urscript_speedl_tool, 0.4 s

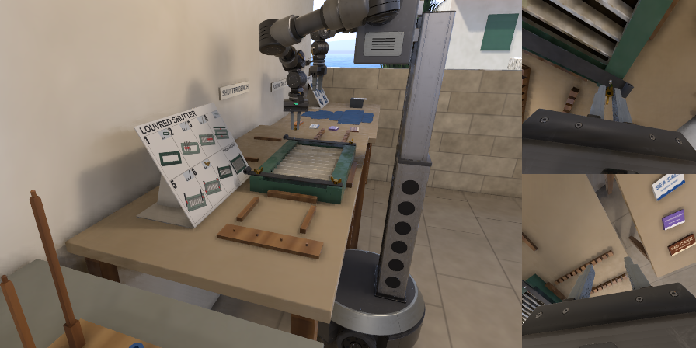R 314 207 1834, 0 100 0, 60 0 80, 54. L 155 333 1437, 0 100 0, -100 0 9, 14. Base. Camera 446, 0 37 93, 100 0 0

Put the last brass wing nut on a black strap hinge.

speedl(in_tool([0.000, 0.000, 0.000, 0.00, 0.00, 0.00]), a=5) # right
rq_move(130) # right
speedl(in_tool([0.000, 0.003, 0.042, 0.00, 0.00, 0.00]), a=5) # left
rq_move(255) # left
set_base([0.000, 0.000, 0.000])
